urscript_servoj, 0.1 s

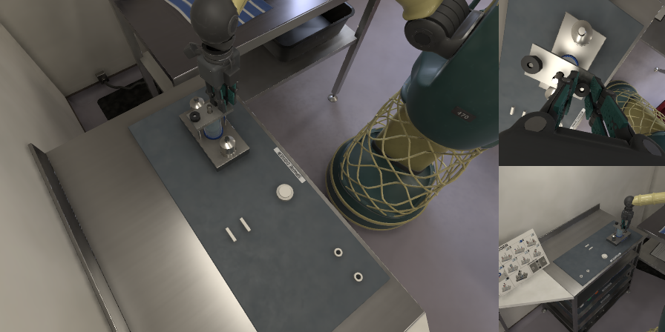R joints 163 43 5 99 -46 -70 -76, 672 -513 157, 0 0 -100, -100 6 0, 23. Torso joints 525. Camera 995 -165 755, -34 -26 -90, -64 76 2
servoj([2.8488, 0.7591, 0.0954, 1.7363, -0.8081, -1.2252, -1.3193])
rq_move(202)
set_torso([0.525])

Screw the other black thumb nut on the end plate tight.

servoj([2.8539, 0.6797, 0.0203, 1.7331, -0.7190, -1.1716, -0.9829])
rq_move(255)
